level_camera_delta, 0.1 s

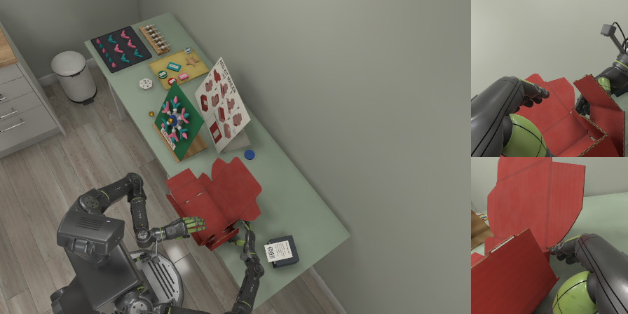R 150 1551 436, -67 50 56, 55 -17 82, 96, tips 15 -12 123, 21 106 124, 4 106 126, -13 107 122, -28 105 102. L -32 1488 408, 75 63 21, -60 78 -18, 96, tips 15 12 123, 21 -105 124, 4 -106 125, -12 -107 122, -28 -101 104. Base. Camera 2444, 9 88 47, 100 -10 0

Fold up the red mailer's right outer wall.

R498501504500499499500t500501500i500499500m500500500r500499500l500500500 L500500501t501500500i500500500m500500500r500501500l499498498 B500500500
